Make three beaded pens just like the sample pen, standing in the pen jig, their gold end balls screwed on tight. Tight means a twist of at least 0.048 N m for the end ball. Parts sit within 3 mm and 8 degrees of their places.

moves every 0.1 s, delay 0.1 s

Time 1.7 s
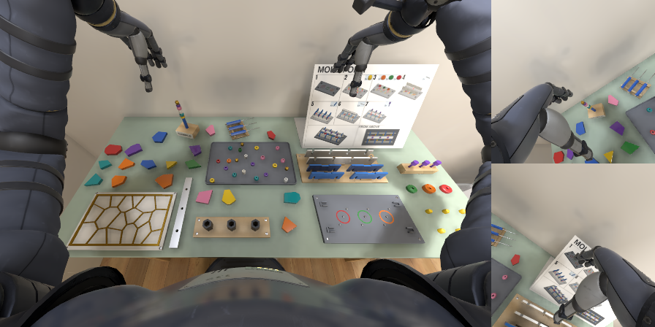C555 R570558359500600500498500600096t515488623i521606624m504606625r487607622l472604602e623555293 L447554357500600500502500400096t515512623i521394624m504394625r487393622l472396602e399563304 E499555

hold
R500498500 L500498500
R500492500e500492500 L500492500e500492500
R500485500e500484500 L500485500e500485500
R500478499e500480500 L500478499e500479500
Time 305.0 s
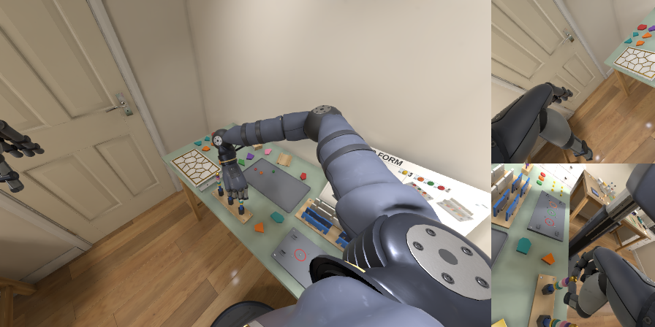C543 R499631346501600500512500401003t518533606i519558608m506543570r490540562l479539556e558556346 L393558311500600500551500414096t515512623i521394624m504394625r487393622l472396602e378566241 E469544

R500500501500552500500m500500497r500500497
R500500501499553500500e545499490
R501500501500553501500m500500497r500501498l500501498
R501500501501553501500e546495484
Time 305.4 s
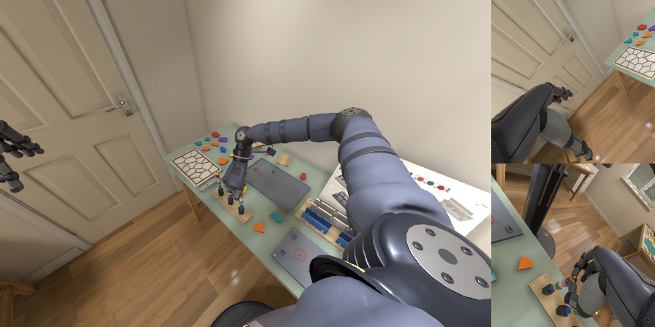C543 R499631346501600500447500415002t517534606i519558608m506544567r490541559l479540554e576555342 L393558311500600500551500414096t515512623i521394624m504394625r487393622l472396602e378566240 E469544

R501500500500551501500
R501500500500547501500m500501499r499501499l500501499
R502501500501543501500e527489486 Le500500501
R501500500501537501500
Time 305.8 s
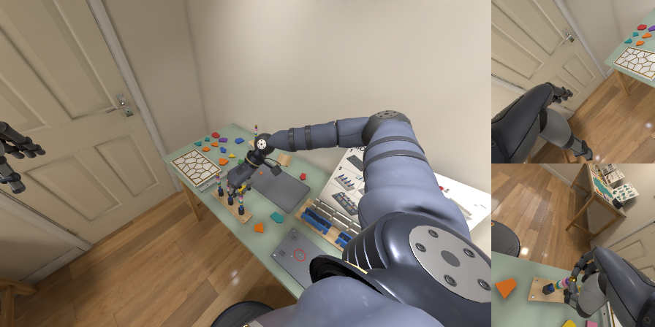C543 R499631347500600500403500477003t517534606i519558608m506544565r490542558l479541552e590552336 L393558311500600500551500414096t515512623i521394624m504394625r487393622l472396602e378566240 E469544

R501500500500531501500
R501500499500528500500
R501500499500527500500e510504494
R500501499500528500500e512516494
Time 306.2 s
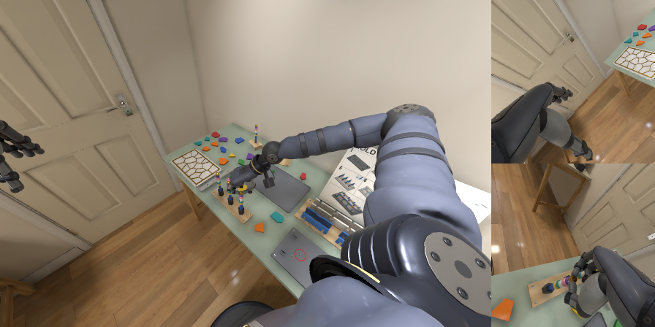C543 R500631347500600500402500518003t517534606i519558608m506544565r490542558l479541552e595550333 L393558311500600500551500414096t515512623i521394624m504394625r487393622l472396602e378566241 E469544

R501501500500529500500e509521494 Le500501500
R501500500500530500500
R501501500500534500500
R500500500501539500500
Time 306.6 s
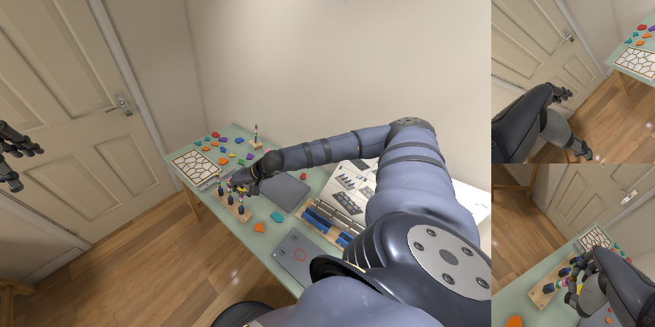C543 R500631346500600499421500561003t517534606i519558608m506544565r490542558l479541552e597557331 L393558311500600500551500414096t515512623i521394624m504394625r487393622l472396602e378566241 E469544

R500500500501543500500
R500501500500547500500
R500501499500551500500
R500500499500553499500
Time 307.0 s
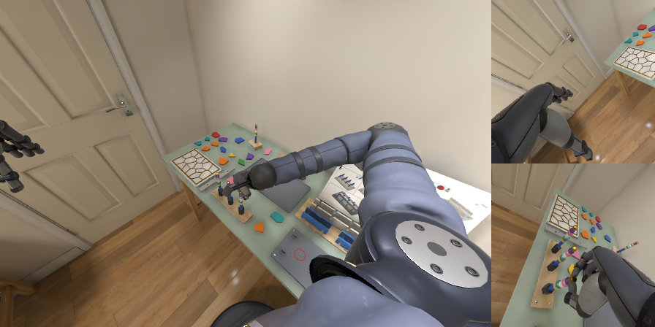C543 R500631346498600500480500598003t517534606i519558608m506544565r490542558l479541552e586563338 L393558311500600500551500414096t515512623i521394624m504394625r487393622l472396602e378566241 E469544

R500500499500553499500e446516518
R500501498500553499500e446514514
R499501497500553498500e447502513
R499501498499553498500e448487511
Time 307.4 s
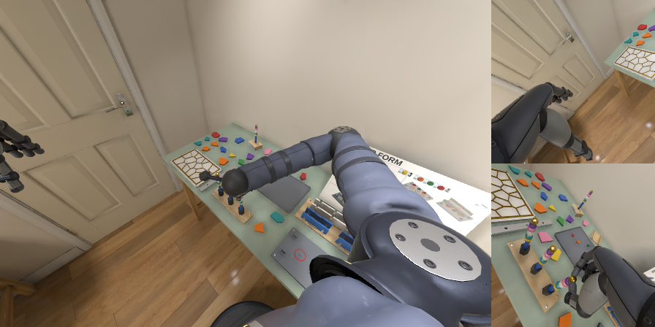C543 R500631346498600501546500589003t517534606i519558608m506544565r490542558l479541552e565568344 L393558311500600500551500414096t515512623i521394624m504394625r487393622l472396602e378566241 E469544

R499500499499547498500e459480508
R500500499499527499500e478484504
R500500499499509499500
hold
